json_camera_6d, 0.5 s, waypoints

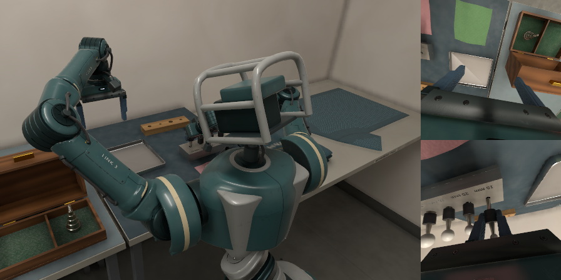R -77 -14 1262, -41 29 86, -84 24 -48, 24. L -316 -60 946, -5 86 51, -84 24 -48, 110. Base. Camera 718, 5 -86 -51
{"right": {"position": [-0.077, -0.014, 1.262], "rotation": [0.347, 0.927, -0.144, -0.841, 0.240, -0.485], "gripper": 0.024}, "left": {"position": [-0.316, -0.060, 0.946], "rotation": [0.539, 0.452, -0.711, -0.841, 0.240, -0.485], "gripper": 0.110}, "base": [0.000, 0.000, 0.000]}

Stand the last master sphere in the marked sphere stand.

{"right": {"position": [-0.077, -0.006, 1.266], "rotation": [0.348, 0.927, -0.144, -0.841, 0.240, -0.485], "gripper": 0.000}, "left": {"position": [-0.316, -0.060, 0.946], "rotation": [0.539, 0.452, -0.711, -0.841, 0.240, -0.485], "gripper": 0.110}, "base": [0.000, 0.000, 0.000]}
